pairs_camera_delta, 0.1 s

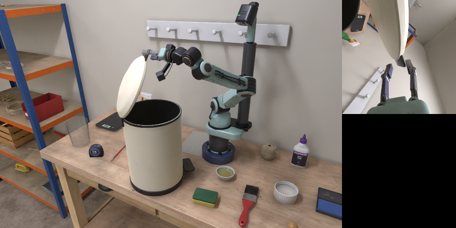R -76 -214 934, -69 -19 70, -64 -27 -72, 34. Camera 806, -4 -89 -45

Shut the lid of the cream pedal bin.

position x=+43 y=+21 z=+21 rotation rx=-3.7 ry=+2.8 rz=+10.4
